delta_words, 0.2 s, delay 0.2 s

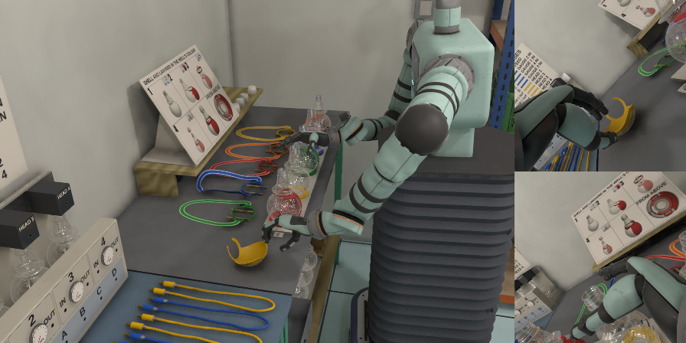R 82 638 1345, -60 14 -79, -80 1 61, 81, tips 13 -9 104, 20 86 105, 5 87 105. L 12 725 1002, -48 87 15, 83 50 -25, 28, tips 12 -19 104, 20 -59 105, 6 -60 105. Base. Camera 1596, -2 47 88, 100 5 0

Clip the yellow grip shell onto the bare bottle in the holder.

R left 19 down 22 near 24t500500500i500501500m500500500 L left 19 down 27 away 4 cw 1 open 1t500500500i500500500m500500500 B500500500
